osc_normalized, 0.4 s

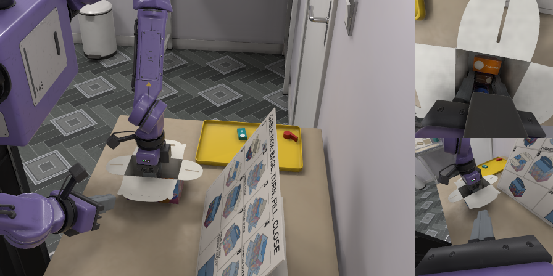R 310 -223 141, 37 79 -50, 91 -42 0, 0. L 357 -29 30, 0 0 -100, 0 -100 0, 41. Base. Camera 601 -916 837, -10 80 -59, 99 12 0

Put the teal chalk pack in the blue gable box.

[0.000, 0.000, 0.000, 0.000, 0.000, 0.000, 0.99, -0.003, -0.001, 0.247, 0.000, 0.000, 0.000, 0.12, 0.000, 0.000, 0.000]
